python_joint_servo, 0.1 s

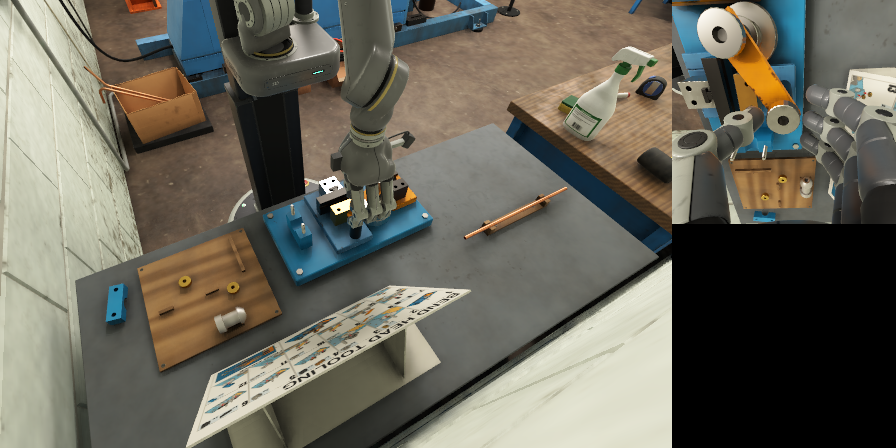R joints -20 30 -27 106 3 56 -26, 584 -16 172, 0 0 -100, 100 -9 0, 43, tips 0 -35 176, 30 32 178, 0 31 178, -30 32 178. Torso joints 840. Base. Camera 967 -287 729, -51 29 -81, 47 88 2
arm.servo_j([-0.350, 0.521, -0.473, 1.854, 0.048, 0.983, -0.449])
arm.gripper.move(0.043)
arm.move_thumb(0.000, -0.035, 0.176)
arm.move_index(0.030, 0.032, 0.178)
arm.move_middle(0.000, 0.031, 0.178)
arm.move_ring(-0.030, 0.032, 0.178)
torso.move(0.840)
base.move(0.000, 0.000, 0.000)

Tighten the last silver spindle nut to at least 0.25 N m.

arm.servo_j([-0.255, 0.500, -0.351, 1.853, -0.033, 0.967, -0.837])
arm.move_middle(0.000, 0.032, 0.178)
